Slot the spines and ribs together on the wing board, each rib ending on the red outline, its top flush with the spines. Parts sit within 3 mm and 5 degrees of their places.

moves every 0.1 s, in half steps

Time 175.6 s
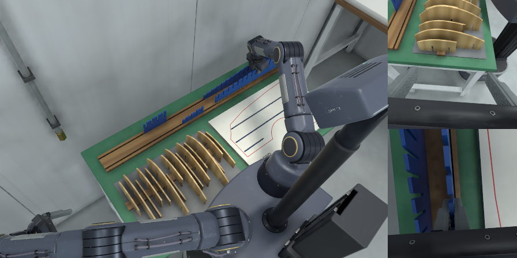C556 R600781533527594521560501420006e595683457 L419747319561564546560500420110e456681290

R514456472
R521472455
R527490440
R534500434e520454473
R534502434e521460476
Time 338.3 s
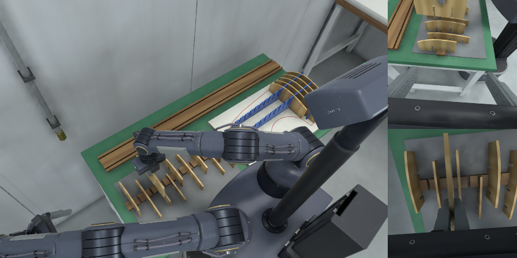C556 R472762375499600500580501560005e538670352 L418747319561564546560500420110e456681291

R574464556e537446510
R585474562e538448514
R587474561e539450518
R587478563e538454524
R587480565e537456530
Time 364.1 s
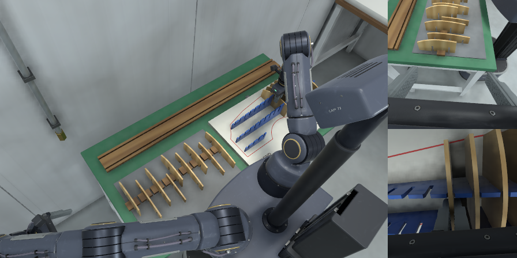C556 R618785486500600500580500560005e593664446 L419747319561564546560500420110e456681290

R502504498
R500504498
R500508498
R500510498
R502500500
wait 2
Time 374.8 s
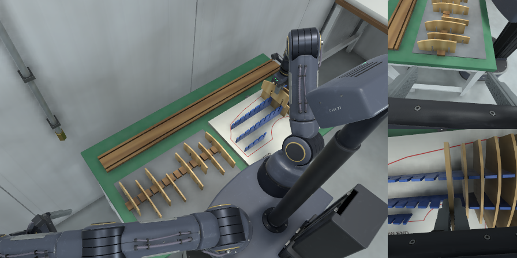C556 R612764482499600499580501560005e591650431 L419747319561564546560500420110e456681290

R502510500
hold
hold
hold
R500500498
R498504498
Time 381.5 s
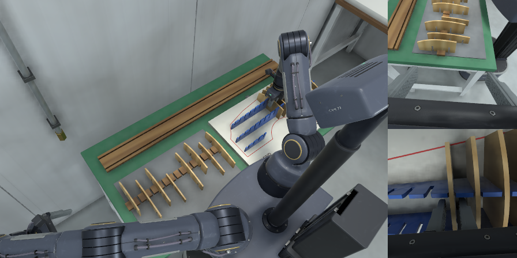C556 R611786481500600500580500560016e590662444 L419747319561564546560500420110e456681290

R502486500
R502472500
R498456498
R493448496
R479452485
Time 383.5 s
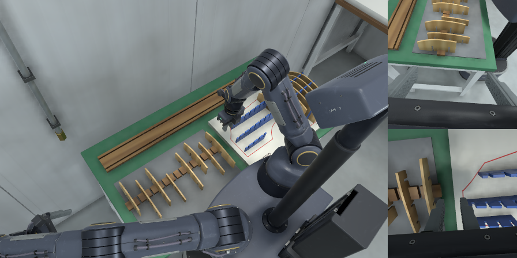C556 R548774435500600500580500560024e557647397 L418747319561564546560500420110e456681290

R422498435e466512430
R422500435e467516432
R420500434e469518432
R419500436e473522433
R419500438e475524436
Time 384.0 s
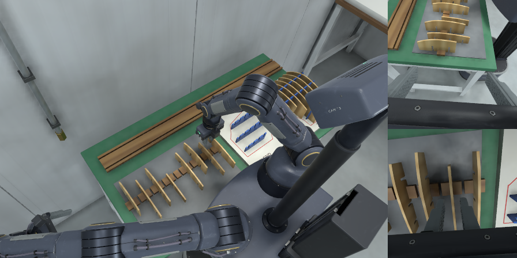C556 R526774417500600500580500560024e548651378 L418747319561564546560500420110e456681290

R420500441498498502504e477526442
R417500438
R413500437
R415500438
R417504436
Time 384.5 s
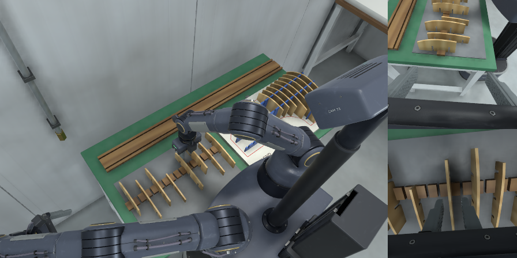C556 R502774400500600499580500560028e542659363 L418747319561564546560500420110e456681290

R418502434e477544452
R417498436
R420496434
R418496430
R422496433
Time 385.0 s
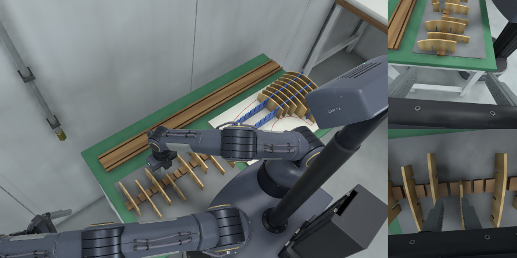C556 R479774382500600499580500560028e537671352 L418747319561564546560500420110e456680290

R422498433500500502504e476554479
R422500435e472562486
R421502439e467568499
R423506445
R430514453500500502505
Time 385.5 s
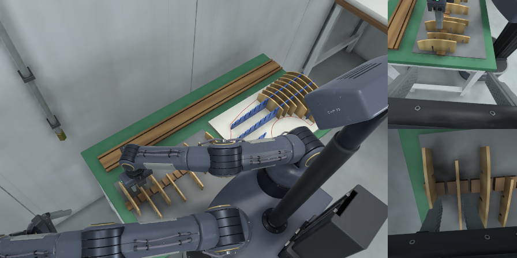C556 R457775365500600500580500560032e529688350 L418747319561564546560500420110e456680290

R452532466
R475548483498500502497
R489552494
R498548500
R502536500
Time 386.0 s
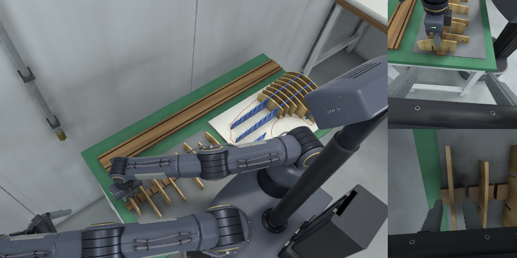C556 R450787360500600499580501560030e524702354 L418747319561564546560500420110e456680290

R502528500
R502516500
hold
R502498500
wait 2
R504500501502500500495
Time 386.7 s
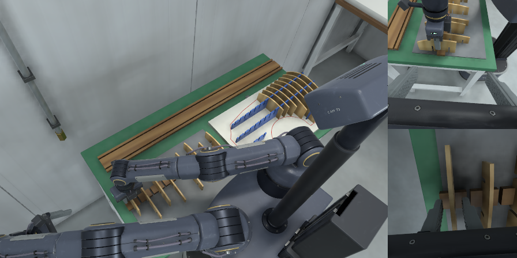C556 R449791360500600499580501560030e523705355 L418747319561564546560500420110e456680290

R504502501504500499483
R504502501
hold
hold
R504498501500500500487
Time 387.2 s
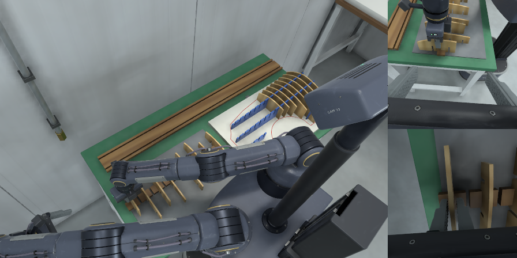C556 R449792360500600500580499560013e523706355 L418747319561564546560500420110e456680290

hold
hold
hold
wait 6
R504486501
R504474501
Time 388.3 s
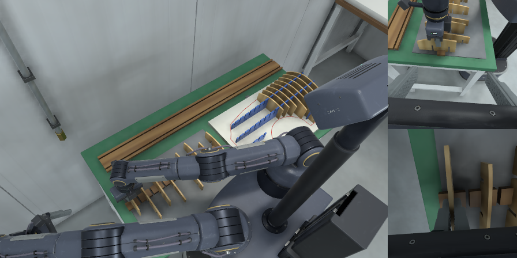C556 R449790360500600500580500560005e523705355 L418747319561564546560500420110e456680290

R504460501
R502450500
R504436501
R510428502e512458490
R526428513e520440484
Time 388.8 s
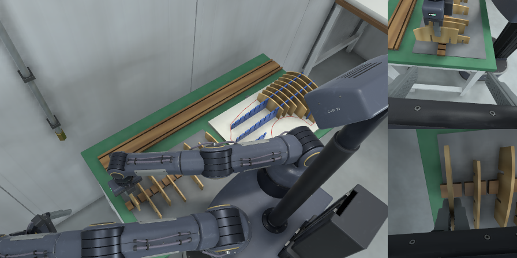C556 R451775361500600500580500560005e525696353 L418747319561564546560500420110e456680290

R543434529e528426483
R562450544e536422485
R577462553500500500500e541422488
R582468560e542428496
R579470561500500500500e538436504
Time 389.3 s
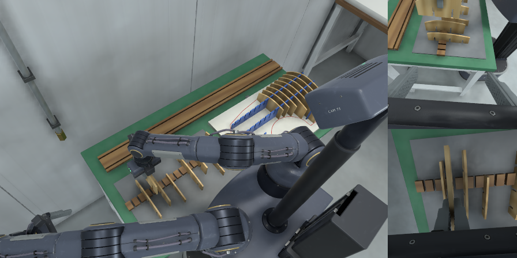C556 R469763374499600500580501560005e536674350 L418747319561564546560500420110e456680290

R582474560e537442508
R586478561e538444512
R584484560e533450517
R583488564e530456523
R584492566e529460526
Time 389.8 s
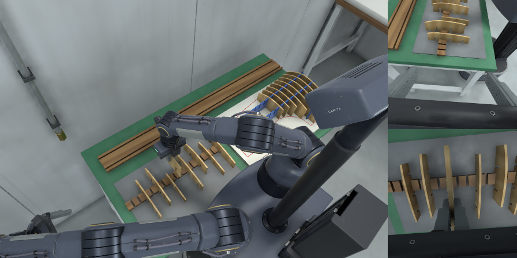C556 R491759390499600500580501560005e546659354 L418747319561564546560500420110e456680290

R585496564e526464530
R585500564e524466533
R583502564e521470537
R585500564e522472541
R585496564e524472542
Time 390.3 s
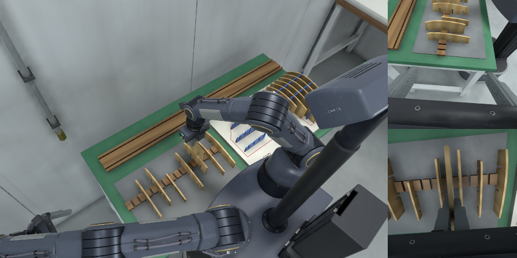C556 R513759408499600500580501560005e553649364 L418747319561564546560500420110e456681290

R587498565e523474546
R589502565e522476552
R589502565e524480554
R585500564e524482552
R585498562e526484552
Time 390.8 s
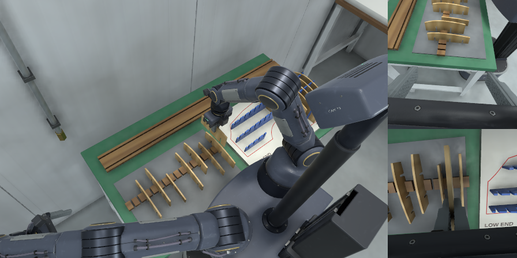C556 R536759426499600500580501560005e561642379 L418747319561564546560500420110e456681290

R585496562e530486553
R587496565e531488555
R587498563e531492555
R589498561e534492554
R588496559e534494552
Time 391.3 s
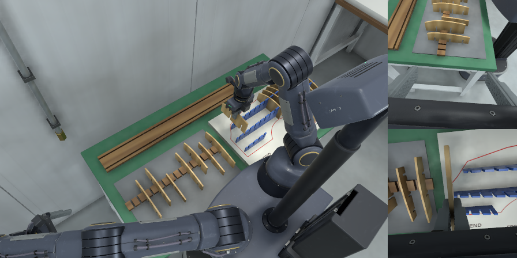C556 R560759442499600500580501560005e570639394 L418747319561564546560500420110e456681290

R587498561e534498554
R584502560e531504555
R585506562e531508555
R587504563e531510555
R587500561e530512551
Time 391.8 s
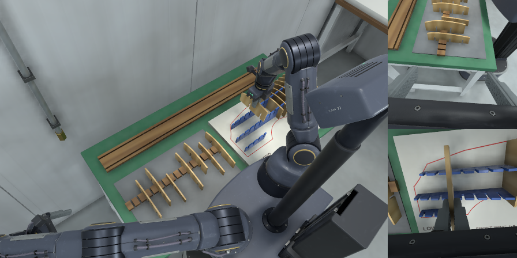C556 R583760459500600499580501560005e580640409 L418747319561564546560500420110e456681290

R584496560e529514549
R578496559e527516546
R572498556e524518544
R562504544e519518539
R550508533e513518535
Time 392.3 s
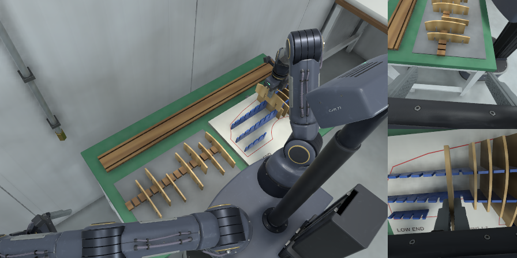C556 R603760474500600500580501560005e588644421 L419747319561564546560500420110e456681290

R532516523
R520524514
R509524506
R502520500
hold
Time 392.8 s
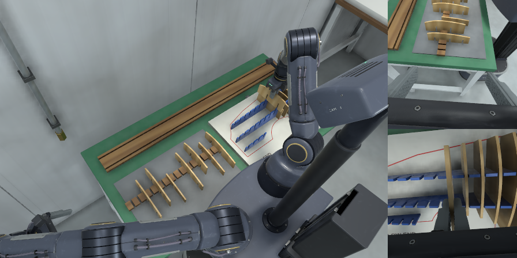C556 R606766476500600500580500560005e588648428 L419747319561564546560500420110e456681290

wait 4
R500502498
hold
hold
hold
R500500502
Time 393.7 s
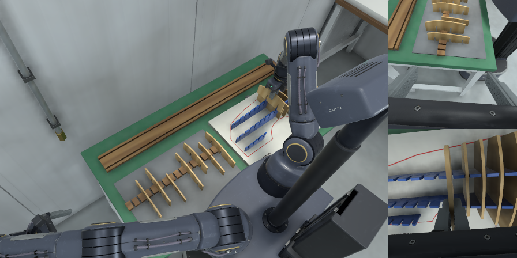C556 R605766476500600500580500560005e588648428 L419747319561564546560500420110e456681290

R497504505500500502500
R497508505
R499508504
R500508502
R502510500
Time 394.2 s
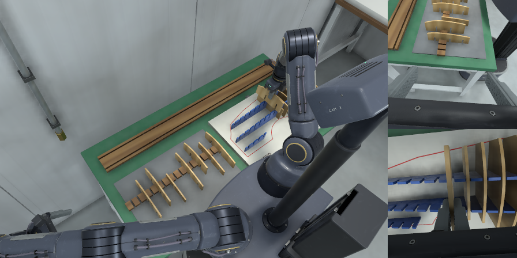C556 R604768477499600500580501560005e588649430 L419747319561564546560500420110e456681290

R502512500
R502512500
R502512500
R502510498
R500510498
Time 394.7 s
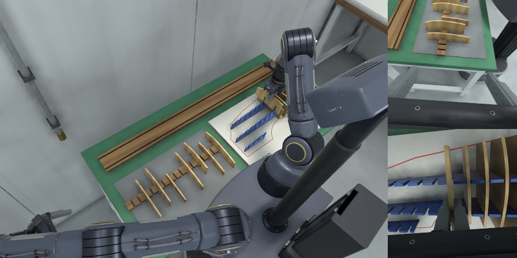C556 R605771477499600500580501560005e588651432 L419747319561564546560500420110e456681290

R500510498
R500510500
R502510500
R502510500
R502510500
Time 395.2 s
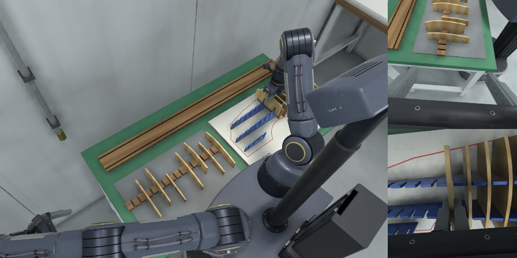C556 R605774477499600500580501560005e588653434 L419747319561564546560500420110e456681290

R502510500
R502510500
R502508500
R502506500
R500504500
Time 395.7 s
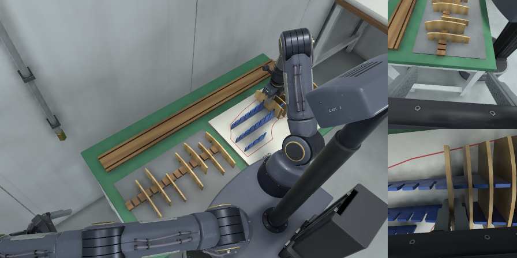C556 R605777478499600500580501560005e588654436 L419747319561564546560500420110e456681290

hold
hold
hold
R503500496
R506502493500500498500
R506504493
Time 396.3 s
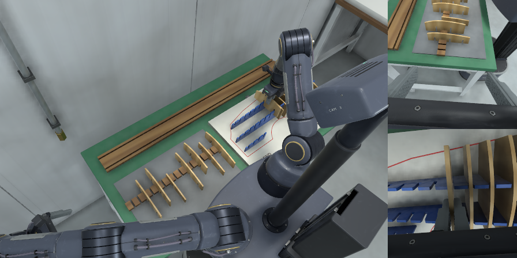C556 R605777477500600500580500560005e587655436 L419747319561564546560500420110e456681290

R503506496
R502508498
R502510498
R502510498
R502510498
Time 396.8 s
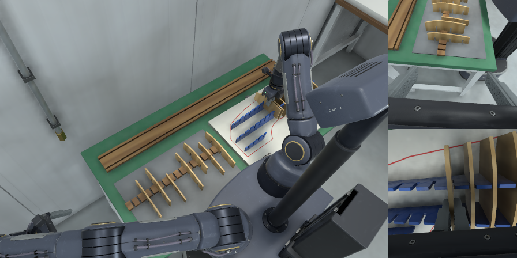C556 R605780477500600500580500560005e587656437 L419747319561564546560500420110e456681290

R502508500
R500508498
R500508498
R500510498
R500510498
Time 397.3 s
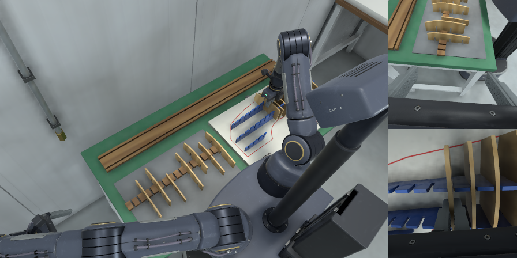C556 R605782477500600500580500560005e588657439 L419747319561564546560500420110e456681290

R500510498
R500510498
R500508498
R500508498
R500510498
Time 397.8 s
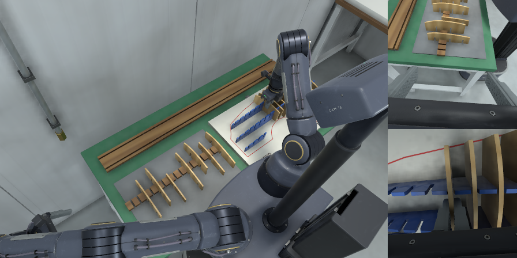C556 R605785477500600500580500560005e588659440 L419747319561564546560500420110e456681290

R500510500e491512506
R500506500
R500504500
R500504500
R500504498
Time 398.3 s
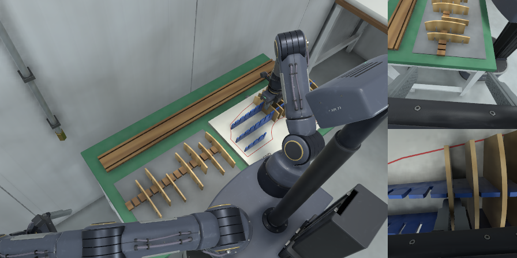C556 R605787477500600500580500560005e587661442 L419747319561564546560500420110e456681290

R500504498
R500504498
R500504498
R502506498498500500500
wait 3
R502500500500500500500
hold
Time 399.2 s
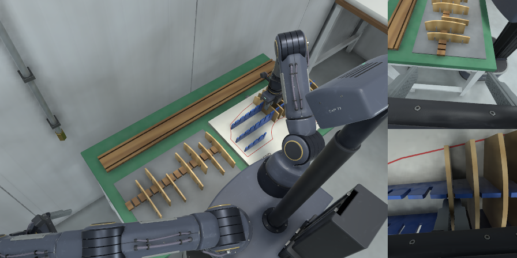C556 R605788477500600500580500560005e587661442 L418747319561564546560500420110e456681290

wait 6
R502500498500500500514
R502500498500500500511
hold
hold
hold
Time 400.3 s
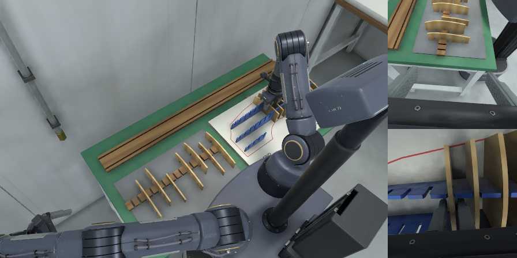C556 R605788477500600500580500560018e587661442 L419747319561564546560500420110e456681290

hold
R500496500
R500488500
R502478500498500500500
R502462498
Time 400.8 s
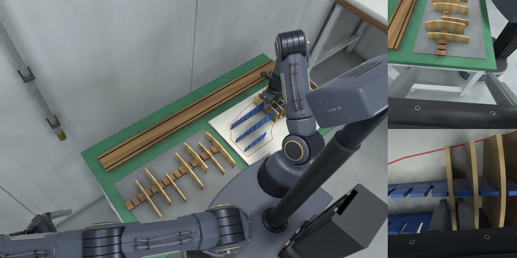C556 R605785477500600499580500560016e587660441 L419747319561564546560500420110e456681290

R497450495
R479452483
R459464469500500500505
R437478450
R421490437500500500504e455476450
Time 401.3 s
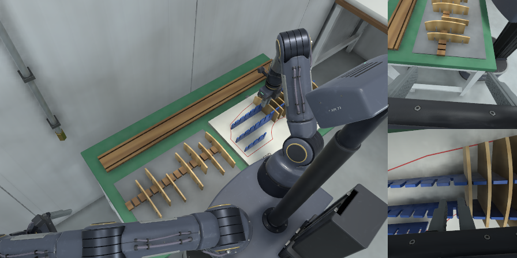C556 R596775470500600499580500560016e583651429 L419747319561564546560500420110e456681290

R418498432e451484451
R415500429e451486449
R418500432e453490450
R418502434e453494450
R420502434e454496448
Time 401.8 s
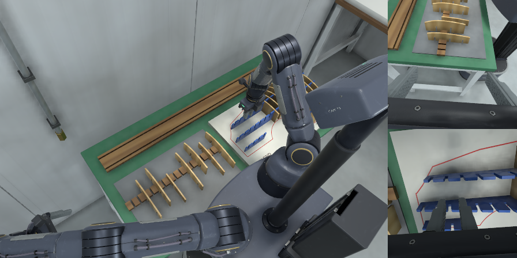C556 R573775452501600500580500560020e570647415 L418747319561564546560500420110e456681290

R422500433500500502504e454496444
R426502434
R424504433500500502505
R422502435
R419502438498500500507
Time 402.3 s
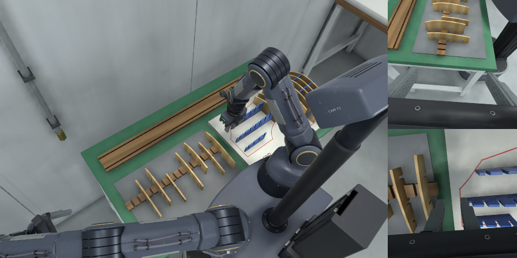C556 R551775434500600500580500560025e558647399 L418747319561564546560500420110e456681290

R415502436
R414500433
R415500436e466520426
R417504438500500502503e467524430
R422510441e470528439
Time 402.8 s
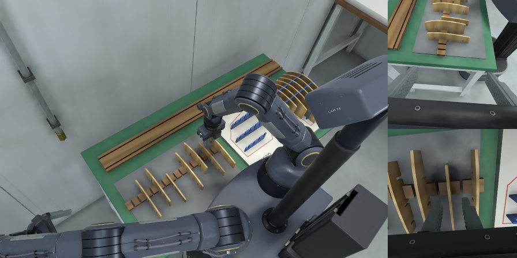C556 R527776417501600500580500560030e548652379 L418747319561564546560500420110e456681290

R431518447e471530453
R456534466e468534479
R477548481
R493552493
R499548496
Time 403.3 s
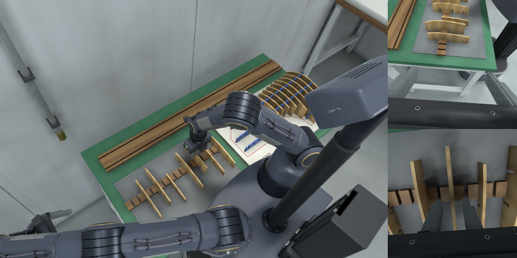C556 R516786408501600499580500560030e539661374 L418747319561564546560500420110e456681291

R502538498
R504526501
R504514501
hold
hold
R502498500500500500495
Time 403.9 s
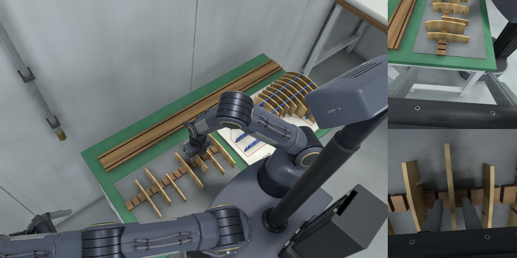C556 R516793408500600499580500560030e536665377 L418747319561564546560500420110e456681290

R501500504
R499502504
R501502504500500502505
hold
R502498500
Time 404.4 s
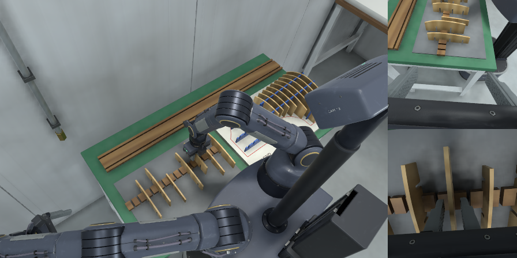C556 R516793409500600499580501560025e536665379 L418747319561564546560500420110e456681290

R500498498502500500488
hold
hold
hold
R504500501500500500487
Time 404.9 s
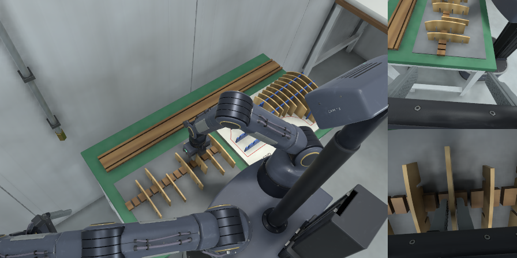C556 R516793409500600500580500560013e536665378 L418747319561564546560500420110e456681290

hold
hold
hold
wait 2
R502488498
R502476498
